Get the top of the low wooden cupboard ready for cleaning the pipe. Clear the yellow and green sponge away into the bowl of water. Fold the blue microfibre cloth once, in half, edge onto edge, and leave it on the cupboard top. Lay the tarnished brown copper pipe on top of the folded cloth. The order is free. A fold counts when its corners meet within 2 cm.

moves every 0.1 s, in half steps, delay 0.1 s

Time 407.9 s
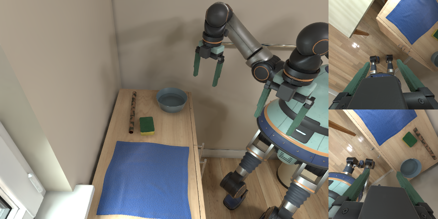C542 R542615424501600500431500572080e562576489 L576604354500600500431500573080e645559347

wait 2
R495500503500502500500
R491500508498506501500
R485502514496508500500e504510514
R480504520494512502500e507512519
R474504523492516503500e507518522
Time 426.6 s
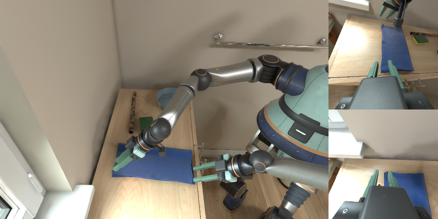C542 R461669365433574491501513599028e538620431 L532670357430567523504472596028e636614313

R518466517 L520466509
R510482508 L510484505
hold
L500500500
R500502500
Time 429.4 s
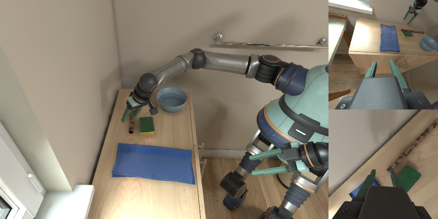C542 R466666422463592513574521563045e538615464 L574647351429567523504471596038e672599294

R504504573491532486500 L500500500
R504502571490530488504
R505504568490530488500
R504508571491532486500
R503514564493532488500
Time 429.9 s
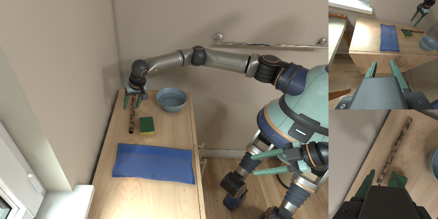C542 R466667441479597513592515537049e539615471 L575646351430567523504471596038e673598294

R504520563491532489500
R506526562491530489500
R504530559491528489500
R502528544494522490500
R502524529496516493500
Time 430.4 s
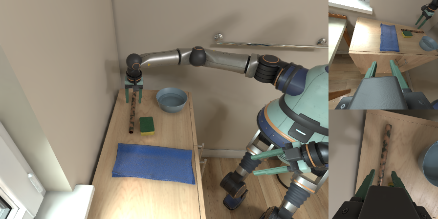C542 R467673458493599508599506509049e540617473 L574647351430567523504471596038e673598294

R502514515498510497500
hold
hold
hold
hold
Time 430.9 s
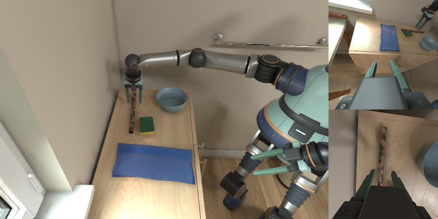C542 R467676461496600507600503503049e539618471 L574647351430567523504471596038e673598294

R495508496496498505497
R490518492493496507494
R487526491491496508500
R487530491491496508500
R490534495494496506500
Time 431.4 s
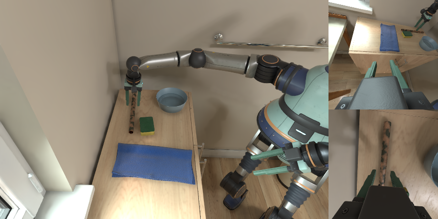C542 R465680459491600501600508505043e540619473 L574647351430567523504471596038e673598294

R493536500
R496536498
R497532499
R498518501
hold
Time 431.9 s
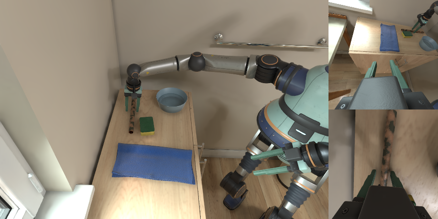C542 R464689459490599500599510506043e540623471 L574647351430567523504471596038e673598294

hold
R500500500500500500460
R500500500500500500460
R500502500500500500462
hold
hold
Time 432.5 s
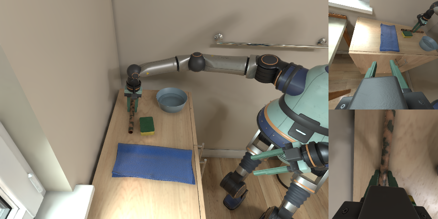C542 R464690458490599499599510506022e540623471 L574647351430567523504471596038e673598294

hold
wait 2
R502480499
R503460498
R506444491500492500500
R512438481500482500500
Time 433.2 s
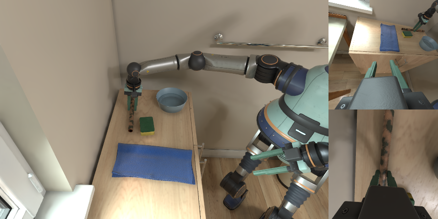C542 R464685458490599500599510506021e540621473 L574647351430567523504471596038e673598294

R517436463501474497500
R523440450502466496500
R524460440502464496500
R524480437501464497500e498488497
R526492429501464497500
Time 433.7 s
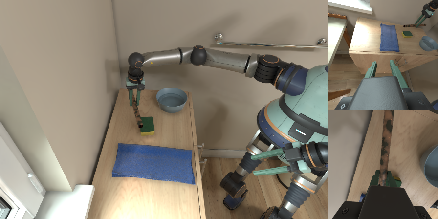C542 R469670448491600499595509531021e541617475 L574647351430567523504471596038e673598294

R528498421501464497500
R529504418502464496500
R529504418501464497500
R530504417501464497500
R531502414502464499500
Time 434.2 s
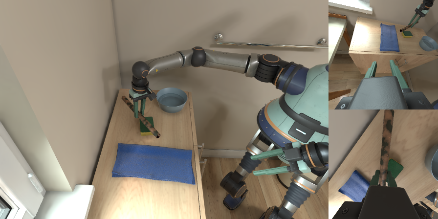C542 R477670428494600498579506562021e539616470 L574647351430567523504471596038e673598294

R529502418502464499500
R529504418502464496500
R529504418502464496500
R527504419501464497500
R527506424501464497500
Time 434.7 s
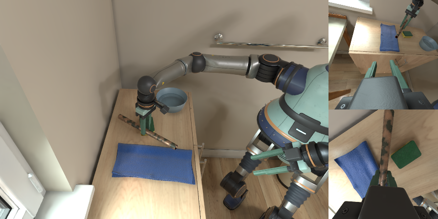C542 R486671405497600499553503585021e536617458 L574647351430567523504471596038e673598294

R526512432502466499500
R524526433502466499500
R523540436501466497500
R519550448502468499500
R513550468502474499500
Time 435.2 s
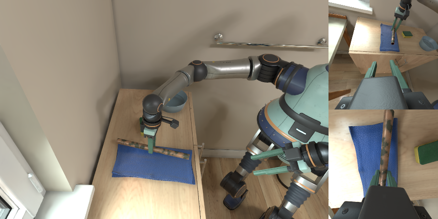C542 R493677386499600499522501598021e536619444 L574647351430567523504471596038e673598294

R508538483500484500500
R504526491500492500500
R501520497
R502518499
R502510499
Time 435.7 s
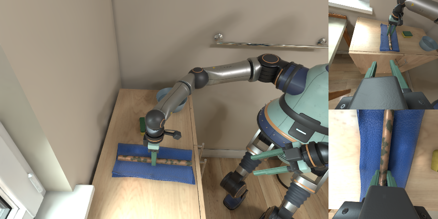C542 R495687381500600500508500600021e537624439 L574647351430567523504471596038e673598294

R500506500499500498511
R500506500
R500502500
hold
R500498500500500500508
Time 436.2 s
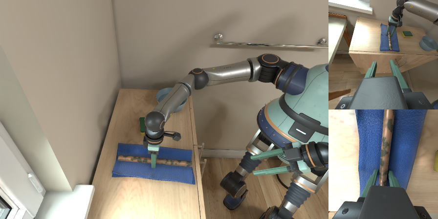C542 R495688381500600500508500600032e537624439 L574647351430567523504471596038e673598294

hold
hold
hold
R500478500
R497456499501500502494
